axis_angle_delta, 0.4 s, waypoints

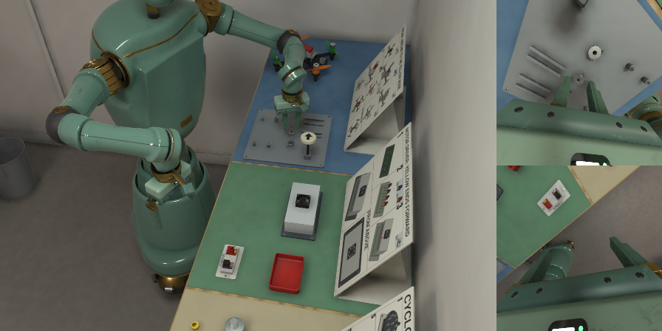R 539 -435 1067, 0 0 -100, 0 -100 0, 110. L 481 178 895, 0 0 -100, -69 -73 0, 31. Base. Camera 1234 -984 2006, -46 56 -68, 80 60 -4

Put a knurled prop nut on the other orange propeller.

right position: 0.0 0.0 0.0
left position: 0.0 0.1 -2.4; rotation: -0.01 -0.01 1.00 5.5
base: 0.0 0.0 0.0
